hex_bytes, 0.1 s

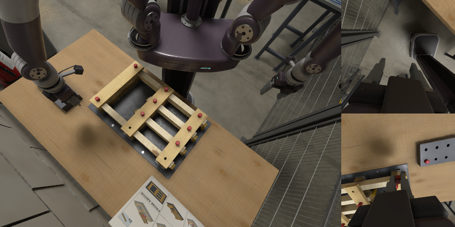R -345 591 268, -1 100 0, -77 -1 64, 16. L 510 612 343, 0 100 0, -96 0 26, 69. Base. Camera 768, 7 93 35, 100 -7 0

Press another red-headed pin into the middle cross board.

7A96E57F0800800800FEA800800800800800800436800800800
